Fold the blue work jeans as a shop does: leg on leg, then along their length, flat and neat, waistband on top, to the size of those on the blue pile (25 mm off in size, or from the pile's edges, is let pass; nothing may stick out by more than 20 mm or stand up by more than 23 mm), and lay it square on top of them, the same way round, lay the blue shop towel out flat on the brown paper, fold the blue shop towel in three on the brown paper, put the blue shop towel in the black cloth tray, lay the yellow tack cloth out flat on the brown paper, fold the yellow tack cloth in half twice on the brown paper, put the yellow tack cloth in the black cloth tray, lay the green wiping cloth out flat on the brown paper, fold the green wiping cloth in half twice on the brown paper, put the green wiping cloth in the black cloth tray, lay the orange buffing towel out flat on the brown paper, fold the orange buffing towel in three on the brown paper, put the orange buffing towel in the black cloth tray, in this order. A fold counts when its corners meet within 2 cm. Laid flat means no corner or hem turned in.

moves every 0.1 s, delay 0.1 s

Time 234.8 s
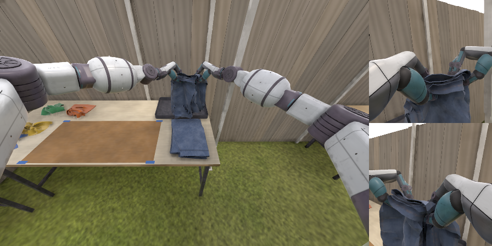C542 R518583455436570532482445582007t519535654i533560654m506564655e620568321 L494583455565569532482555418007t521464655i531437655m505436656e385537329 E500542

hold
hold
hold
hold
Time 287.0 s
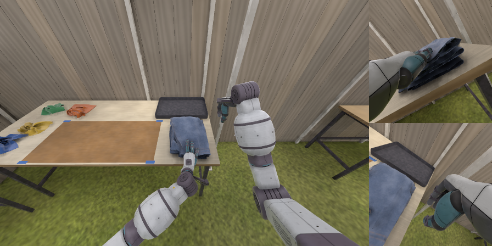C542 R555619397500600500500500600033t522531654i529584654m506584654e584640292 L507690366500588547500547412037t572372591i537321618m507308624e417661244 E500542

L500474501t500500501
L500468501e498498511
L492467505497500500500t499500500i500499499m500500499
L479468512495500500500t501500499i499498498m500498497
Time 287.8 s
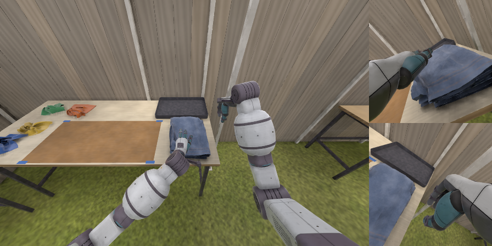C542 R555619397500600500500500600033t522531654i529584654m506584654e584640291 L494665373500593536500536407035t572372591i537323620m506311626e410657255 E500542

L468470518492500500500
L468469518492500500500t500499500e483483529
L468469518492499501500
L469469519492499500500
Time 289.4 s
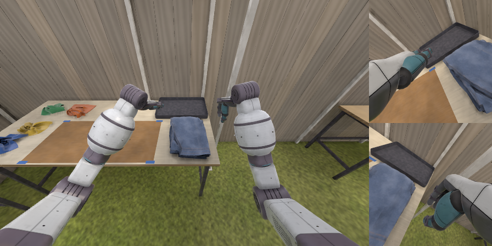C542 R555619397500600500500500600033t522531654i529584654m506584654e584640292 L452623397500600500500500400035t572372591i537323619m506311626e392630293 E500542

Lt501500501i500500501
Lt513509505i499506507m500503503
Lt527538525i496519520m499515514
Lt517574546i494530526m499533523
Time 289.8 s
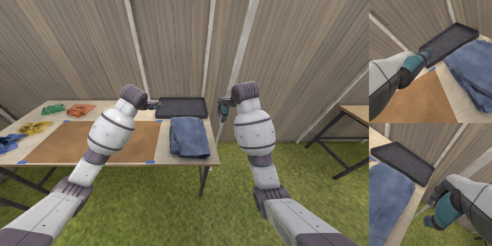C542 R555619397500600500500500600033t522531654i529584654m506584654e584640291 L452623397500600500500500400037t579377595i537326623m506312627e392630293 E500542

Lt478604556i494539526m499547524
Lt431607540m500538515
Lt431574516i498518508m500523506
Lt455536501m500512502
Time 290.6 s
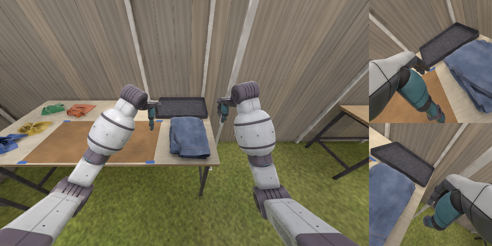C542 R555619397500600500500500600033t522531654i529584654m506584654e584640291 L452623397500600500500500400119t522513652i530370653m506369655e392630293 E500542

B500501500
B500502500
B500504500
B500505500
B500506500
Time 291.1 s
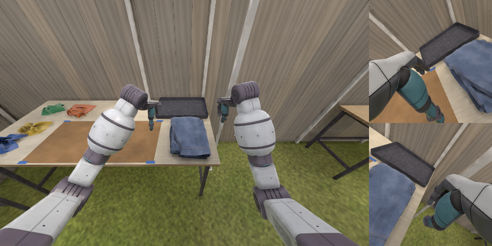C542 R555619397500600500500500600033t522531654i529584654m506584654e584640291 L452623397500600500500500400119t521513652i530370653m506370654e391630293 E500542

B500508500
B501509500
B501510500
B500512500
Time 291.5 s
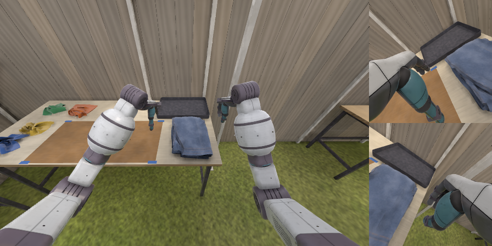C542 R555619397500600500500500600033t522531654i529584654m506584654e584640292 L452623397500600500500500400119t521513652i530370653m506370654e392630293 E500542

B500513500
B501514500
B501515500
B500517500
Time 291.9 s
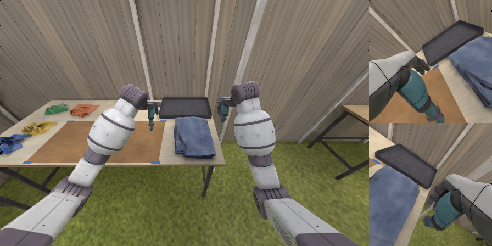C542 R555619397500600500500500600033t522531654i529584654m506584654e584640292 L452623397500600500500500400119t521513652i530370653m506370654e392630293 E500542

B500518500
B501519500
B501520500
B501521500
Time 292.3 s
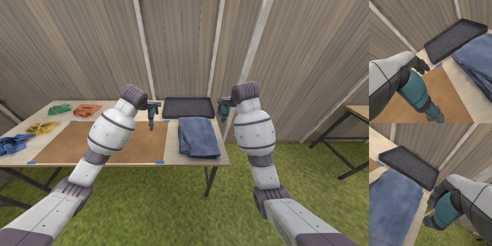C542 R555619397500600500500500600033t522531654i529584654m506584654e584640292 L452623397500600500500500400119t521513652i530370653m506370654e392630293 E500542

B501522500
B501524500
B500525500
B500526500
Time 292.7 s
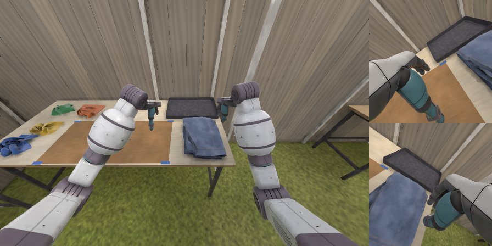C542 R555619397500600500500500600033t522531654i529584654m506584654e584640291 L452623397500600500500500400119t521513652i530370653m506370654e391630293 E500542

B501527500
B501527500
B501528500
B501530500
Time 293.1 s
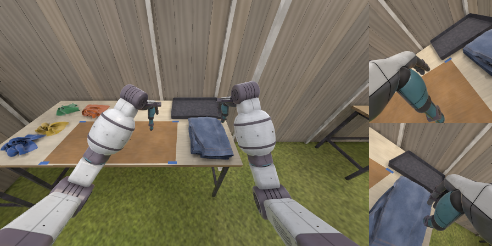C542 R555619397500600500500500600033t522531654i529584654m506584654e584640292 L452623397500600500500500400119t521513652i530370653m506370654e392630293 E500542

B501531500
B501531500
B501532500
B501533500
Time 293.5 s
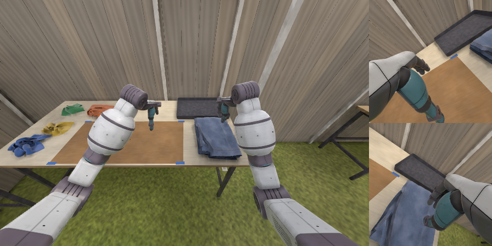C542 R555619397500600500500500600033t522531654i529584654m506584654e584640292 L452623397500600500500500400119t521513652i530370653m506370654e392630293 E500542

L500500500 B501534500
B501535500
B502536500
B502536500
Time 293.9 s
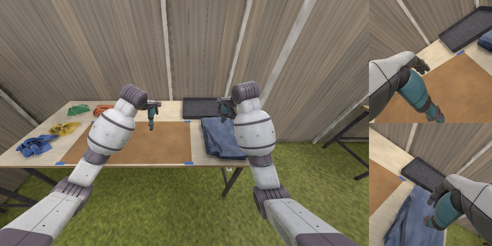C542 R555619397500600500500500600033t522531654i529584654m506584654e584640291 L452623397500600500500500400119t521513652i530370653m506370654e392630293 E500542

B501536500
B501537500
B501538500
B501538501
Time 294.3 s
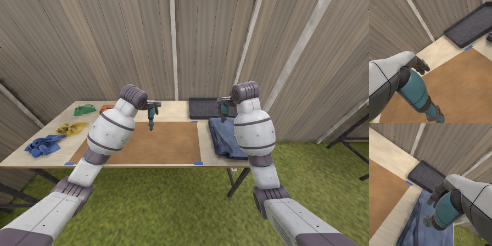C542 R555619397500600500500500600033t522531654i529584654m506584654e584640291 L452623396500600500500500400119t521513652i530370653m506370654e392630293 E500542

B501539501
B501539500
B502540499
B502540500
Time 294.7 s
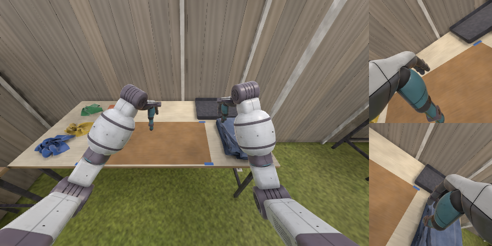C542 R555619397500600500500500600033t522531654i529584654m506584654e584640291 L452623397500600500500500400119t521513652i530370653m506370654e392630293 E500542

B501540500
B501540500
B501541500
B501541500
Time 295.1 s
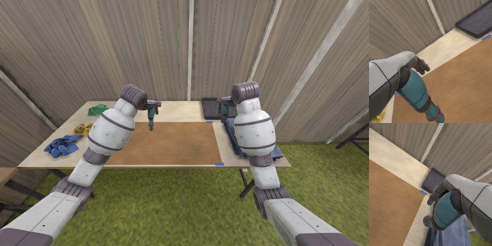C542 R555619397500600500500500600033t522531654i529584654m506584654e584640291 L452623396500600500500500400119t521513652i530370653m506370654e392630293 E500542

B502541500
B502541500
B501541500
B501541500
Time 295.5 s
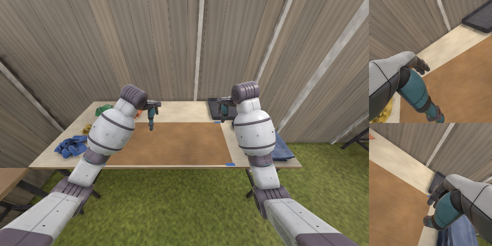C542 R555619397500600500500500600033t522531654i529584654m506584654e584640291 L452623397500600500500500400119t521513652i530370653m506370654e392630293 E500542

B501541500
B501541500
B502541501
B502541501
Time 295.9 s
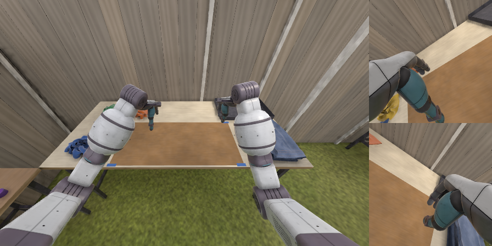C542 R555619397500600500500500600033t522531654i529584654m506584654e584640292 L452623397500600500500500400119t521513652i530370653m506370654e392630293 E500542

B501540500
B501540499
B501540500
B501539500
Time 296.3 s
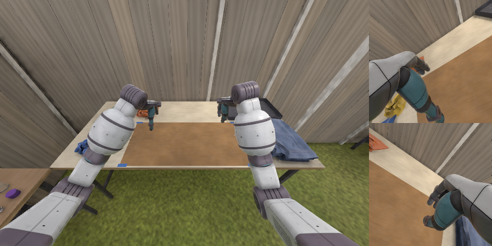C542 R555619397500600500500500600033t522531654i529584654m506584654e584640291 L452623396500600500500500400119t521513652i530370653m506370654e392630293 E500542

B501539500
B502539500
B502538500
B501537500
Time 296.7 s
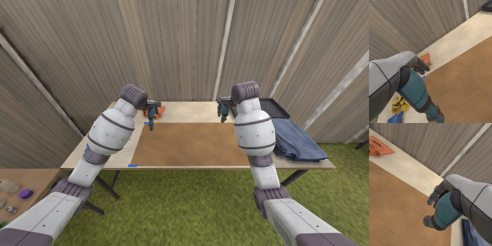C542 R555619397500600500500500600033t522531654i529584654m506584654e584640291 L452623397500600500500500400119t521513652i530370653m506370654e392630293 E500542

B501537500
B501537500
B501536500
B501535500
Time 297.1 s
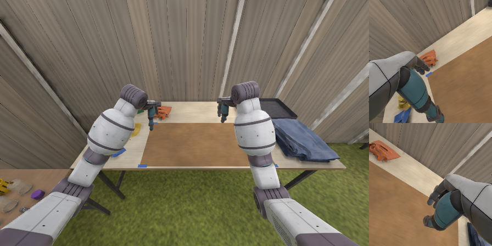C542 R555619397500600500500500600033t522531654i529584654m506584654e584640292 L452623397500600500500500400119t521513652i530370653m506370654e392630293 E500542

B501534500
B501534500
B501533500
B501532500
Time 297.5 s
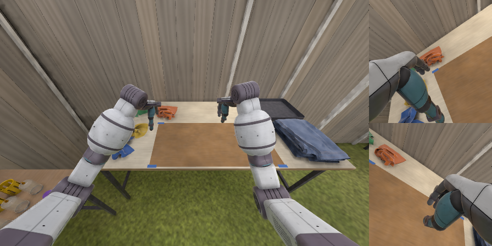C542 R555619397500600500500500600033t522531654i529584654m506584654e584640291 L452623396500600500500500400119t521513652i530370653m506370654e392630293 E500542

B501531501
B501531501
B501530500
B501528499
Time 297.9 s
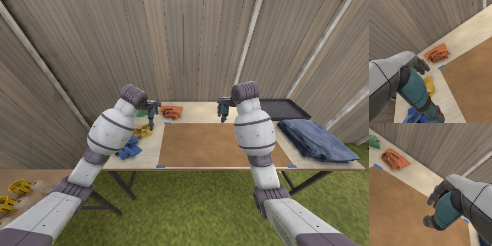C542 R555619397500600500500500600033t522531654i529584654m506584654e584640291 L452623397500600500500500400119t521513652i530370653m506370654e392630293 E500542

B501527500
B501527500
B501526500
B501524500
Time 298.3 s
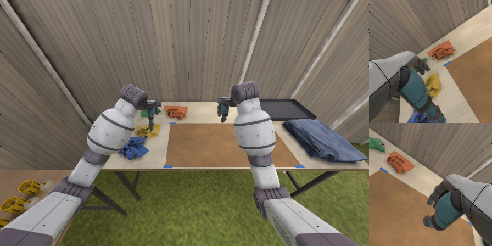C542 R555619397500600500500500600033t522531654i529584654m506584654e584640291 L452623397500600500500500400119t521513652i530370653m506370654e392630293 E500542

B501523500
B501522500
B501521500
B501520500
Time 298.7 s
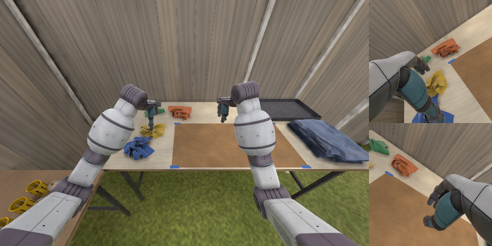C542 R555619397500600500500500600033t522531654i529584654m506584654e584640291 L452623397500600500500500400119t521513652i530370653m506370654e392630293 E500542

B500519500
B500518500
B501516500
B501515500
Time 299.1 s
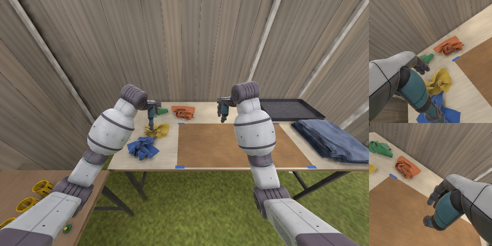C542 R555619397500600500500500600033t522531654i529584654m506584654e584640291 L452623396500600500500500400119t521513652i530370653m506370654e392630293 E500542

B500514500
B500513500
B500511500
B500510500
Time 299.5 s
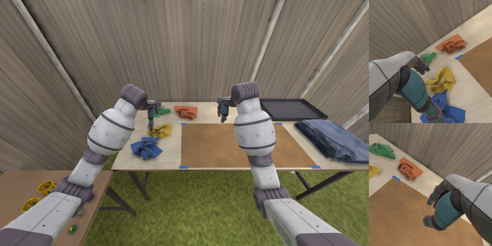C542 R555619397500600500500500600033t522531654i529584654m506584654e584640291 L452623396500600500500500400119t521513652i530370653m506370654e392630293 E500542

B501509500
B501507500
B500506500
B500505500
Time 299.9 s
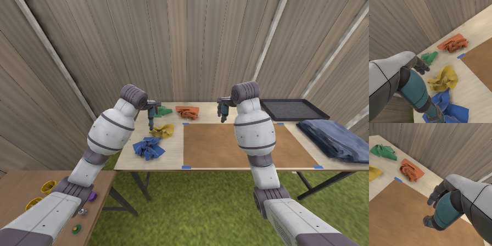C542 R555619397500600500500500600033t522531654i529584654m506584654e584640292 L452623397500600500500500400119t521513652i530370653m506370654e392630293 E500542

hold
B500502500
hold
hold
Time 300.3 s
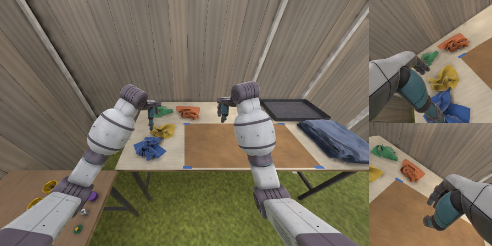C542 R555619397500600500500500600033t522531654i529584654m506584654e584640292 L452623397500600500500500400119t521513652i530370653m506370654e392630293 E500542

hold
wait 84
R483507495t500497499i500504500m500504500 L484506495t500491502i500507501m500504500
R466514490t500493499i500507500m500507500 L467511490t500487502i500511501m500507500
R458518487t500494500i500507500 L459514487t500485501i500513501m500510500
